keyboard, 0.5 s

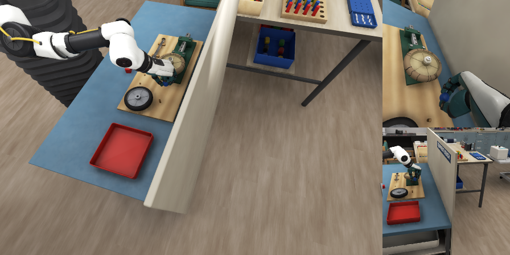R -116 542 481, -1 100 0, 90 0 44, 14, tips 15 32 124, 24 61 125, 5 61 125, -10 43 56, -22 42 51. Base. Camera 647, -2 89 45, 100 2 0

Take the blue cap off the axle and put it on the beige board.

> a11 f60 s74 e11 x14 thumb 1 7 -3 index 0 -3 -1 middle 0 -3 -1
